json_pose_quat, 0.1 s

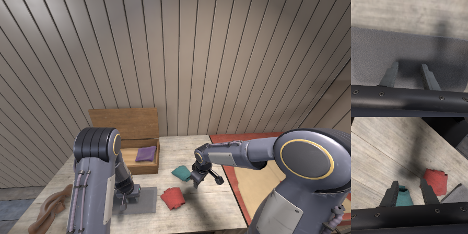R 362 -151 182, 0 0 -100, -64 77 0, 43. L 372 216 26, 0 0 -100, 0 100 0, 45. Base. Camera 61 -7 795, 83 -6 -56, -8 -100 0
{"right": {"position": [0.362, -0.151, 0.182], "rotation": [0.000, 0.340, -0.940, -0.002], "gripper": 0.043}, "left": {"position": [0.372, 0.216, 0.026], "rotation": [0.001, 0.000, -1.000, 0.001], "gripper": 0.045}, "base": [0.000, 0.000, 0.000]}

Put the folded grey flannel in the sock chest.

{"right": {"position": [0.361, -0.151, 0.182]}, "left": {"position": [0.372, 0.215, 0.019], "rotation": [0.000, -0.001, -1.000, 0.001]}}
